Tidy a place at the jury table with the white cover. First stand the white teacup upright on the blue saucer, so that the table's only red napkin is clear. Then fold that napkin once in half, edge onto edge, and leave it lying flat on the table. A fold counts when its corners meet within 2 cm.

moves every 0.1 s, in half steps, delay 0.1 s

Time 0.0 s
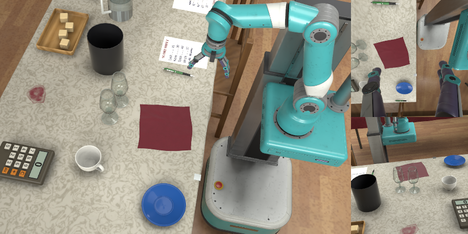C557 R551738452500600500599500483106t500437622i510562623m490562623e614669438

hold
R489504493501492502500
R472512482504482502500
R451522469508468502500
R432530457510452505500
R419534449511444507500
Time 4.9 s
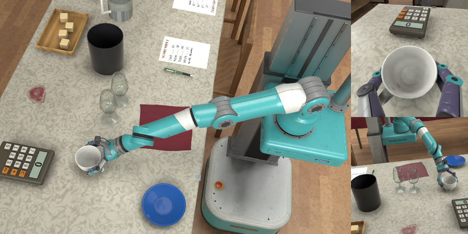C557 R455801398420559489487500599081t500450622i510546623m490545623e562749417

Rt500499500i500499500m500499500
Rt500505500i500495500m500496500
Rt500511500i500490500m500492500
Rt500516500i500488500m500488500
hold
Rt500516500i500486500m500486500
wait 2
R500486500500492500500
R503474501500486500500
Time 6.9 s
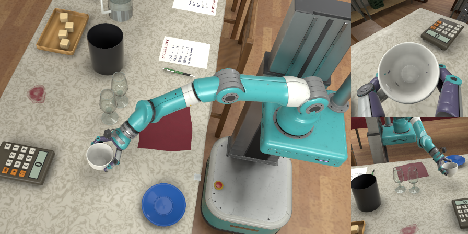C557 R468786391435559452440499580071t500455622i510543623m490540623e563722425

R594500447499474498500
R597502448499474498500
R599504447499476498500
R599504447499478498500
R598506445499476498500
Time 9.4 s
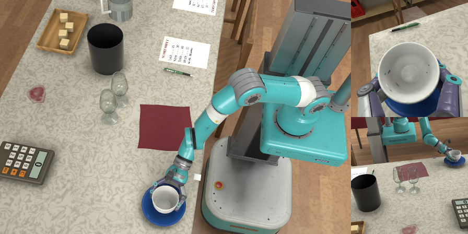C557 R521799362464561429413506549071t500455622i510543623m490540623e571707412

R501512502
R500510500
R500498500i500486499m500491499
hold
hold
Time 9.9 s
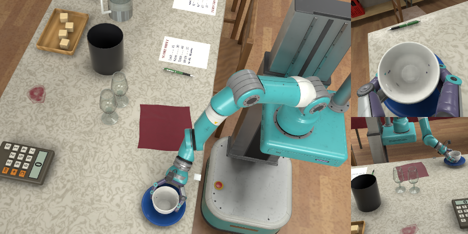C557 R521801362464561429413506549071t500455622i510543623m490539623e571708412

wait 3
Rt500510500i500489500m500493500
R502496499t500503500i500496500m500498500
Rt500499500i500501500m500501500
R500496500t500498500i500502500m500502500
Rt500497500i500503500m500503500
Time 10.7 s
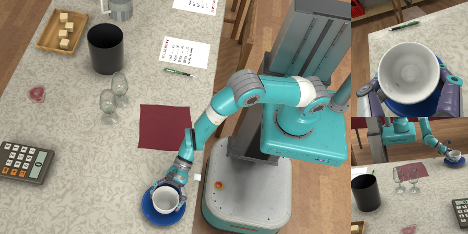C557 R521800362464561429413506549074t500454622i510544623m490541623e571708412

Rt500496500i500504500m500504500
Rt500488500i500511500m500515500
Rt500486500i500513500m500520499
Rt500491500m500516499
Rt500498500m500505499
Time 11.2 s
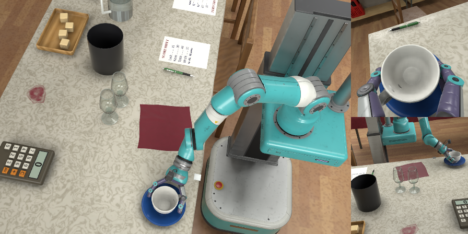C557 R521800362464561429413506549103t500440622i510557623m490558623e571708412

R504490507502498499500i500501500m500498500
R510476517504494500500
R515462528509492499500
R519450538512490500500t500501500i500498500m500499500
R517450546518484498500t500504501i500497501m500497501
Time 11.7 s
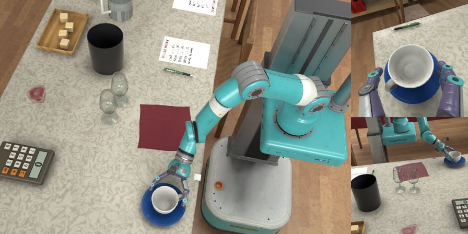C557 R523794366467564430411504546104t500440622i510559623m490559623e573702414

R508458556524480497500t500511502i500492502m500492502
R498474565532476495500t500504500i500494500m500495500
R488490573541470491500t500503499m500496499
R480500578548468487500t500507499i500490499m500491499
R478504579551470488500i500490500m500490500
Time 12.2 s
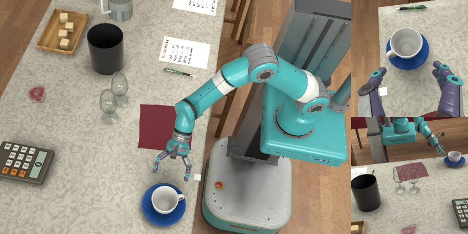C557 R524787383485583446403498525089t500448623i510551623m490552623e578693422

R481510580548474490500t500508500i500488500m500488500
R485518575544478492500t500507500i500495500m500495500
R491528569537484496500t500506500i500495500m500496500
R495536564532490499500t500506500i500495500m500495500
R497542560528494499500t500507500m500490500
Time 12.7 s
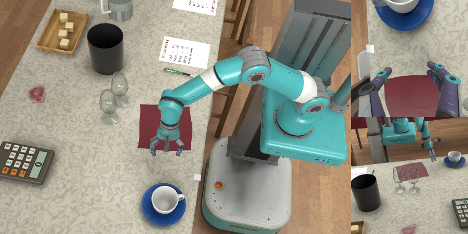C557 R520792404499598479400500504066t500459623i510539623m490540623e574697424

R498544558526494500500t500508500i500495500m500495500
R500540549523494503500t500508500i500495500m500495500
R501530537517496501500i500495500m500495500
R502518522512498500500t500501500i500499500m500498500
R501508509t500509498i500492499m500492499
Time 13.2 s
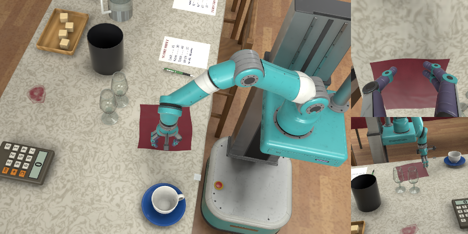C557 R520801417499600498400499499048t500469623i510532623m490531623e571702425

Rt500501500i500499500m500499500
R500500500t500507499i500494499m500494499
Rt500497500i500501500m500502500
R500508500t500497500
R500518500
R500522500m500501500
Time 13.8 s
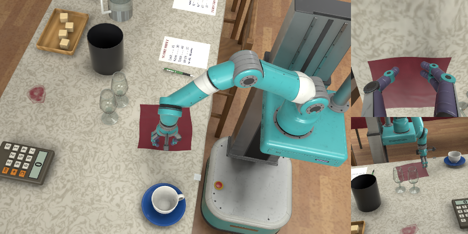C557 R520803418499600500400499499042t500472622i510528623m490528623e570703425

R498522501
R498516501
hold
hold
hold
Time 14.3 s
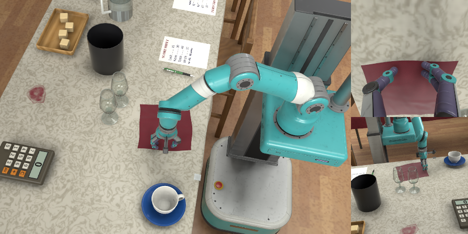C557 R520807418499600500400499499045t500470622i510529623m490529623e569706425

R500502500
R500504500
R500504500
R500504500t500501500i500499500
R500504500m500499500
R500506500t500509499i500494499m500494499
Rt500516497i500488498m500488498
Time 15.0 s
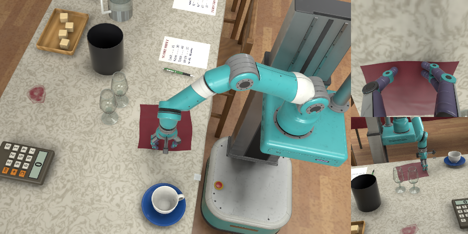C557 R520808418499600500400499499044t500470622i510529623m490529623e569707425

Rt500519495i500486497m500486497
Rt500516495i500487497m500486497
Rt500512497i500489498m500488498
R500502500t500490505i500505503m500505503
R500500500
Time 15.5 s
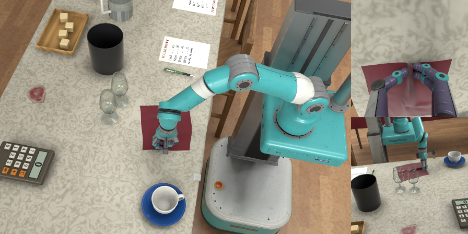C557 R520809418499600500400499499004t500492617i510512620m490511620e568707425

Rt500488504m500510503
Rt500491502i500507502m500507502
Rt500493502
Rt500493502m500504501
Ri500504501m500504501
Rt500493502i500505501m500505501
R500500500
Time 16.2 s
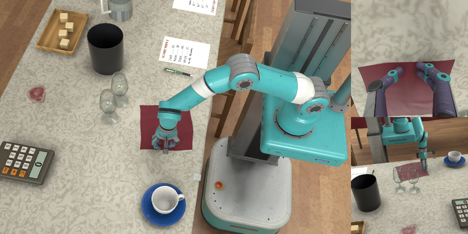C557 R520808418498600500400498499025t500480621i510520623m490520623e569707425

R502494499t500491502i500506501m500506501
R506494501501496502500t500485500i500509500m500509500
R510496501499492503500t500496500i500501500m500501500
R508502502499494503500t500497499i500503499m500503499
R504508502501496502500t500502499
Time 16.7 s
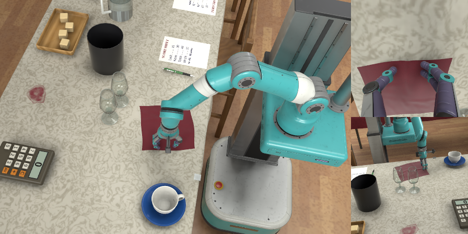C557 R521807418497600500400497496045t500468623i510527624m490527624e570705425

R503508501
hold
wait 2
R497504499
R497506499t500500501
hold
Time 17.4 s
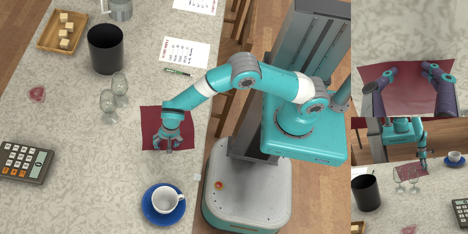C557 R521808418497600500400497494045t500470622i510529623m490529623e570705425

R500506500
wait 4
R500506500
hold
hold
R500494500
R500490500
R498490501
R500494500
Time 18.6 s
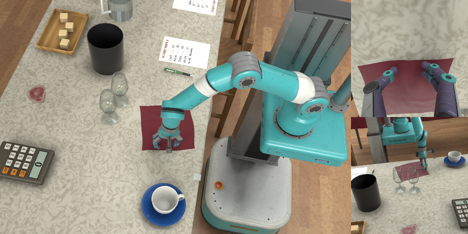C557 R521807419497600500400497494045t500470623i510529623m490529623e570704425

R504500500499496498500
R511502498501492497500
R508508498
R503512498
R500512500
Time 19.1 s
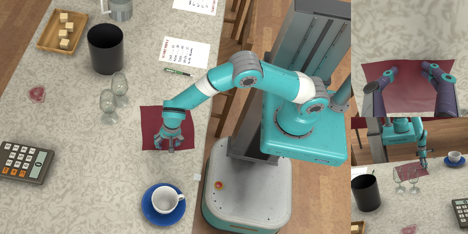C557 R523807418498600500400498491045t500470623i510529623m490529623e570704425

R500508500
hold
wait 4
Rt500499499
R500508500
Rt500499500
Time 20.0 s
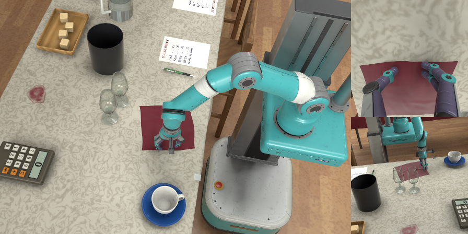C557 R523808418499600500400499491044t500470621i510529623m490529623e570704424

R500506500
hold
Rt500499501i500501501
hold
R500506500499500498500
Rt500503501i500497501m500497501
Rt500506500i500495500m500495500
R500508500t500514497i500489498m500490498
Rt500519494i500485496m500485496
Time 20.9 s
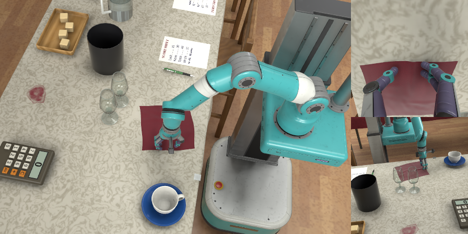C557 R523808418499600500400499491041t500472622i510528623m490527623e570705425

Rt500517495i500486497m500487497
R500504500t500510498m500491499
Rt500489504i500508503m500508503
R500504500t500486505i500513504m500512504
R500500500i500515504m500514504
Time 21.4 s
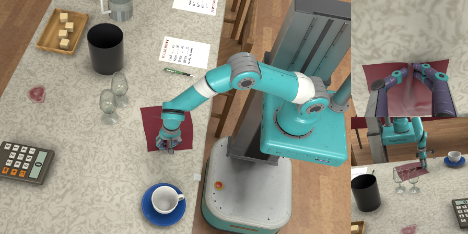C557 R523808418499600500400499491010t500489618i510513620m490513620e569705425

Rt500491503i500512503m500512503
Rt500493502i500509502m500509502
hold
Rt500495501
Ri500504501
R500506500i500503501m500504501
R500496500m500503501
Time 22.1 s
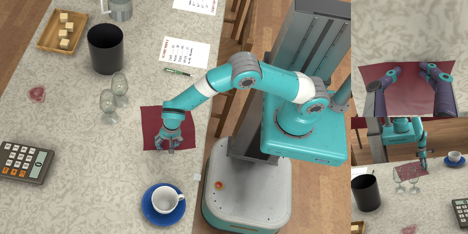C557 R523808418499600500400499491034t500477622i510525624m490525624e570704425

R500488500i500502501
R500488500t500500499i500499500m500498500
R500492500t500496500i500502499m500502499
R504498502500496500500t500491500i500508499m500508499
R509500506501494502500t500491500i500508499m500508499
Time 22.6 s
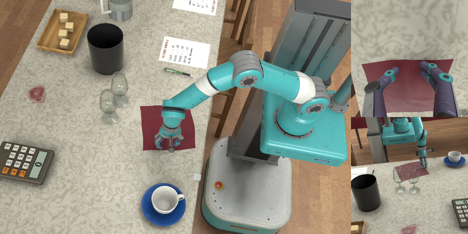C557 R523806418499600500400499491042t500472623i510528624m490528624e570703425

hold
R501502502t500501499i500499499m500499499
R500506500
R500510500i500498500m500498500
R500510500t500501500
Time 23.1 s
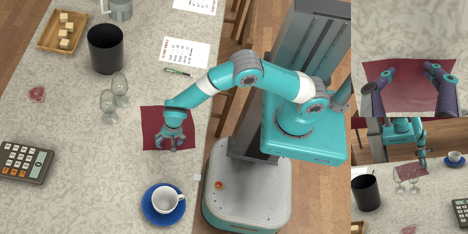C557 R524806419498600500401498488051t500467622i510532623m490532623e571702425

R500508500
R500508500
R500508500
hold
hold
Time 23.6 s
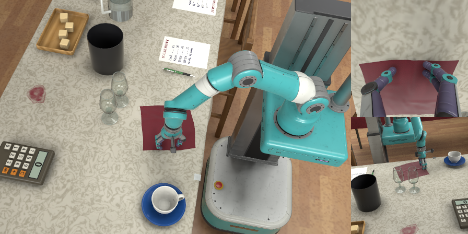C557 R524808419498600500401498488050t500467622i510532623m490532623e570704425

hold
R502508499498500501500
R502508499499500503500
Rt500500501
Rt500501501m500499500
Rt500507499i500494499m500494499
R499510498t500514497i500489498m500489498
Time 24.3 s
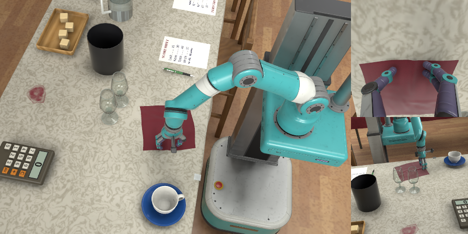C557 R524808419498600500401498488049t500468622i510532623m490531623e570703425

Rt500518497i500487498m500487498
Rt500515497i500489498m500489498
Rt500507500i500493500
R501506502t500501501m500496501
R501506502t500498502m500499501
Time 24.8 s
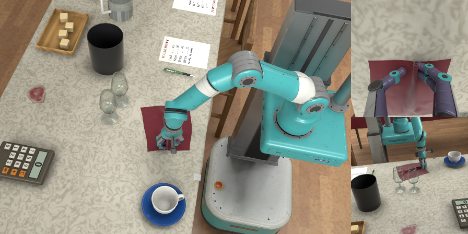C557 R524808419497600500401497488017t500486619i510517621m490517621e570704425

R500508500i500500501m500500501
Rt500497502i500501501m500501501
hold
Rt500494503i500503502m500503502
Rt500490503i500507502m500507502
Rt500488503i500509502m500509502
Rt500487503i500509502m500510502
Rt500487502i500509501m500509501
Rt500487502i500508501m500508501
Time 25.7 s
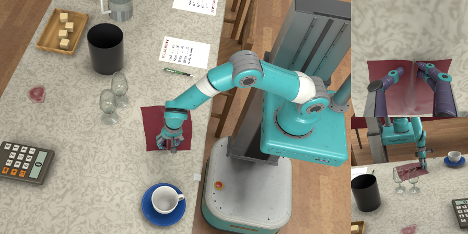C557 R524808419497600500401497488025t500482620i510522622m490521622e570703425

Rt500487502
R503510501t500495502i500502501m500502501
Rt500504500i500495499m500495499
Rt500512498i500489498m500489498
Rt500518495i500485496m500484496
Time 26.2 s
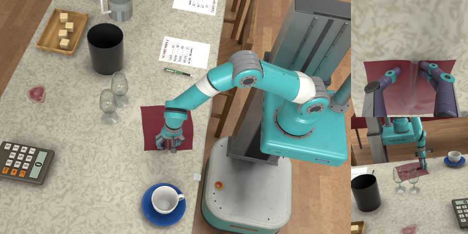C557 R524808419497600500401497488036t500477621i510527623m490526623e570703425

Ri500488497
R500506500t500509498i500491499m500491499
Rt500502501i500497501m500497501
R500506500t500484506i500511505m500512505
R500500500t500484505i500515505m500515505
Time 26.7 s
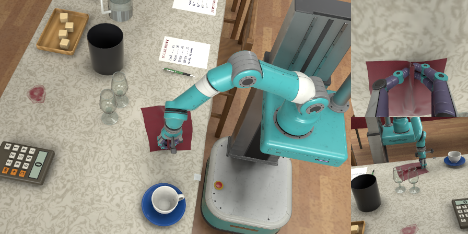C557 R524809419497600500401497488002t500494617i510510619m490510619e570704425

Rt500484505i500517505m500517505
Rt500488503i500513503m500513503
Rt500490502m500509501
hold
Rt500493501i500503500m500503500
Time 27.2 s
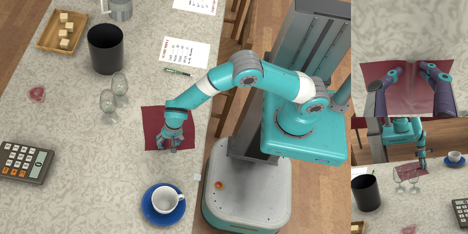C557 R524808419497600500401497488033t500478622i510526624m490526624e570703425

Ri500501500m500499499
Rm500494499
Rt500496501i500499500m500493499
Ri500498500
Rt500497502i500497500
hold
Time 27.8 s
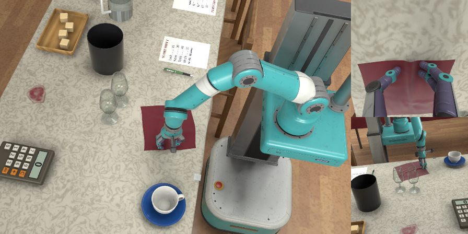C557 R524808419497600500401497488034t500476622i510526624m490522623e570703425

Ri500496500
R500508500t500497501i500497499
hold
Rt500498501
R500506500
hold
hold
Rt500499501
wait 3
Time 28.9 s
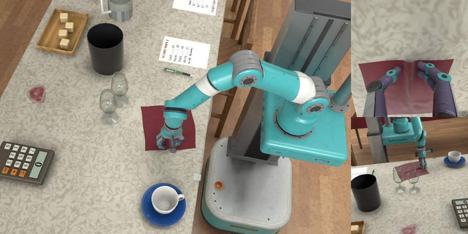C557 R524807419498600500401498488030t500477623i510521623m490521623e570703425

Rt500499500
Rt500500501
Rt500500501
Rt500500501
R500508500t500500499
Rt500500499
R500506500
hold
Rt500500501
R500506500
hold
Rt500500501
R497508499
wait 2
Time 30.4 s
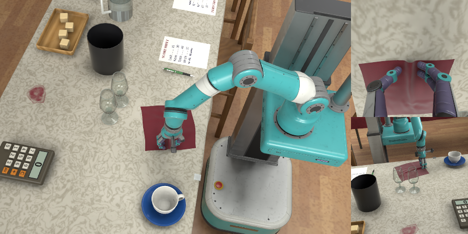C557 R524808419498600500401498488029t500477622i510521623m490521623e570703425

R500506500
hold
hold
hold
hold
hold
hold
R497508499
hold
hold
R500506500
Rt500501500
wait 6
Rt500500501
hold
hold
hold
Rt500506500i500495500m500495500
hold
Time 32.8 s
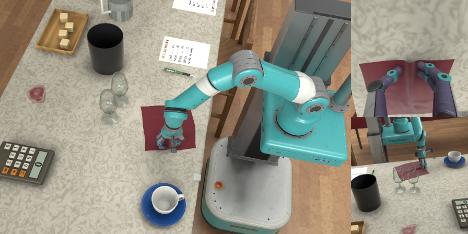C557 R524808419498600500401498488029t500478623i510521623m490521623e570703425

R497508499i500495500m500495500
Rt500503499i500498499m500498499
Rt500509497i500493498m500493498
R500506500t500515494i500489496m500488496
Rt500515494i500488496m500488496
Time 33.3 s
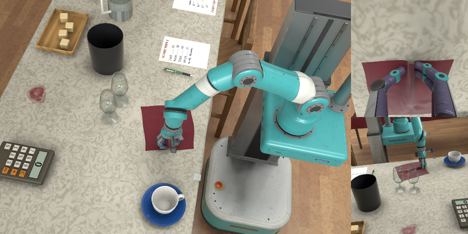C557 R524808419497600500401497488014t500486621i510515622m490515622e570704425

R500504500t500511495i500490497m500490496
Rt500507497i500493498m500492497
R500504500m500493498
R500506500
Rt500506498
Rt500505499i500495499m500495499
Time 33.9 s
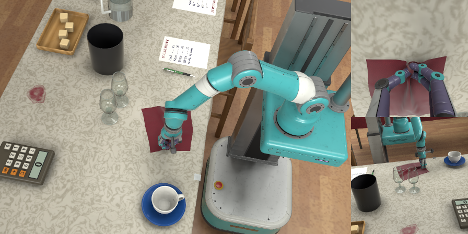C557 R524808419497600500401497488000t500497618i510506620m490506620e570704425

Ri500496499
R500508500t500508497i500493498m500493498
R500508500t500509496i500492497m500492497
hold
Rm500491497
R500506500
hold
Ri500491497
Rt500510495
hold
R500494500494502501500m500491496
R503480501479508504500
R504464502462514507500i500491496m500490496
R501448502450518510500t500511495
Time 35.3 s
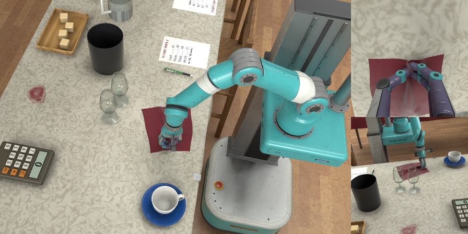C557 R524806419495600493401495491000t500497619i510506621m490506621e571702427

R495438496444516511500
R484438486445502513500t500511494
R472440477447488516500t500511494i500490496m500489495
R461444467449478517500
R458448462452472518500i500489495
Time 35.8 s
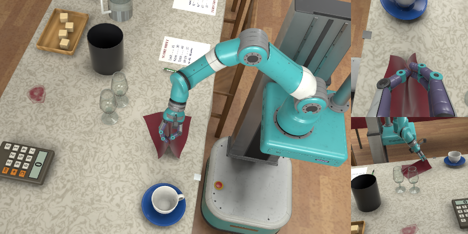C557 R521791416485584448401483502000t500497619i510506622m490506622e575696440

R457450461455470518500
R456450466459474521500
R454446479465480524500
R456442494479486527500
R459440509495496531500
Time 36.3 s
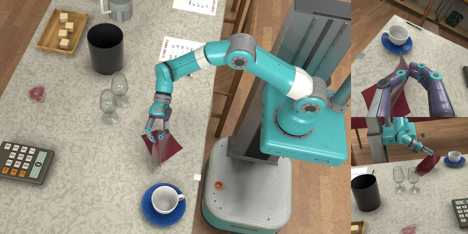C557 R509776406488556418407464489000t500497619i510506622m490506622e569706444

R460440520506506534500
R463440527510510536500
R462442530511510533500
R459442530511510533500
R463446527512508530500
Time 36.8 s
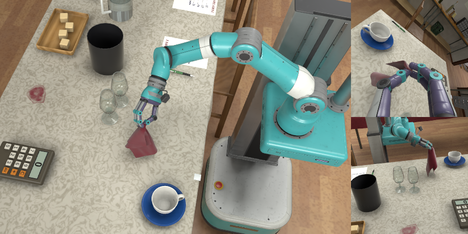C557 R498760412469553421422438489000t500497619i510506622m490506622e573700445

R473458521507506524500t500512494
R481472514505506516500
R490488506502504508500
Rm500489495
hold
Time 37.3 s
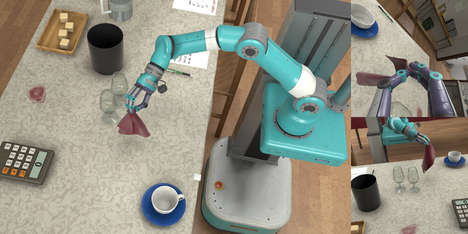C557 R491750417455551427434426488000t500497620i510506622m490506622e576696446

Ri500489495
Rt500512493
hold
hold
hold
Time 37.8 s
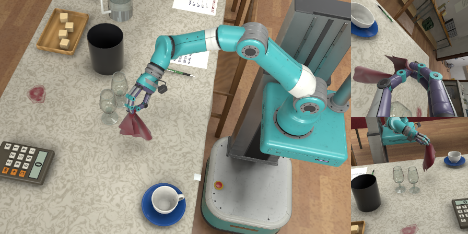C557 R491750417455551427434425489000t500497620i510506622m490506622e576696446

hold
hold
hold
hold
hold
